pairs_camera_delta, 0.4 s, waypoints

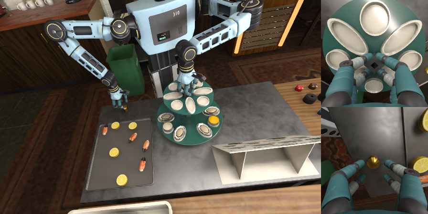R -255 -21 1049, 15 62 77, -21 78 -59, 42, tips 19 -29 131, 19 29 131, -19 29 131, -19 -29 131. L 132 -78 778, 16 63 76, -65 65 -40, 4, tips 19 10 130, 19 -11 130, -19 -11 130, -19 10 130. Base. Camera 824, -15 -63 -77

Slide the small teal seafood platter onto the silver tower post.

R: position x=+0 y=+0 z=+0 grip=-1 thumb thumb_x=+0 thumb_y=+0 thumb_z=-1 index index_x=+0 index_y=+0 index_z=+0 middle middle_x=+0 middle_y=-1 middle_z=+0 ring ring_x=+0 ring_y=+0 ring_z=+0 | L: position x=+0 y=+1 z=+1 grip=-4 thumb thumb_x=-2 thumb_y=-20 thumb_z=-10 index index_x=+3 index_y=+35 index_z=-26 middle middle_x=+4 middle_y=+32 middle_z=-22 ring ring_x=+3 ring_y=-33 ring_z=-24 | base forward=+0 left=+0 turn_left=+0.0
